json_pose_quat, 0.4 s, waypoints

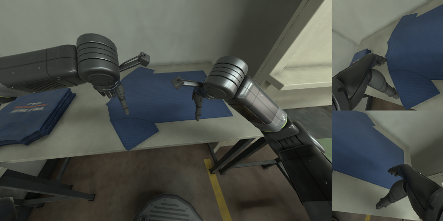R 492 -83 130, 0 0 -100, 100 0 0, 96, tips 15 -12 123, 21 106 124, 4 106 125, -13 107 122, -28 104 102. L 455 211 172, 0 0 -100, -78 -63 0, 96, tips 15 12 123, 21 -106 124, 4 -106 125, -13 -107 122, -28 -104 102. Base. Head 5 38. Camera 163 8 460, 67 7 -74, 9 -100 -1
{"right": {"position": [0.492, -0.083, 0.130], "rotation": [0.000, -0.707, -0.707, 0.002], "gripper": 0.096, "thumb": [0.015, -0.012, 0.123], "index": [0.021, 0.106, 0.124], "middle": [0.004, 0.106, 0.125], "ring": [-0.013, 0.107, 0.122], "little": [-0.028, 0.104, 0.102]}, "left": {"position": [0.455, 0.211, 0.172], "rotation": [0.000, 0.903, -0.429, 0.000], "gripper": 0.096, "thumb": [0.015, 0.012, 0.123], "index": [0.021, -0.106, 0.124], "middle": [0.004, -0.106, 0.125], "ring": [-0.013, -0.107, 0.122], "little": [-0.028, -0.104, 0.102]}, "base": [0.000, 0.000, 0.000], "head": [0.089, 0.663]}

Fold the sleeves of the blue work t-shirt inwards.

{"right": {"position": [0.508, -0.111, 0.119], "rotation": [0.000, -0.707, -0.707, 0.001], "thumb": [0.015, -0.007, 0.124], "index": [0.021, 0.101, 0.125], "middle": [0.004, 0.102, 0.125], "ring": [-0.013, 0.102, 0.122], "little": [-0.028, 0.102, 0.104]}, "left": {"position": [0.445, 0.207, 0.154], "rotation": [0.003, 0.903, -0.430, 0.001], "thumb": [0.015, 0.007, 0.124], "index": [0.021, -0.101, 0.125], "middle": [0.004, -0.102, 0.125], "ring": [-0.012, -0.102, 0.122], "little": [-0.028, -0.101, 0.104]}}
